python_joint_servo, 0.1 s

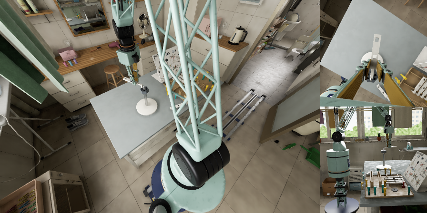R joints 9 26 117 0 35 -32, 669 -97 1120, 1 0 -100, 40 -92 1, 25. Torso joints 221. Base. Camera 39 163 1643, 48 -38 -79, -62 -78 0
arm.servo_j([0.152, 0.461, 2.051, 0.002, 0.619, -0.562])
arm.gripper.move(0.025)
torso.move(0.221)
base.move(0.000, 0.000, 0.000)

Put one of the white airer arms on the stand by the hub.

arm.servo_j([0.150, 0.469, 2.053, 0.001, 0.609, -0.564])
arm.gripper.move(0.000)
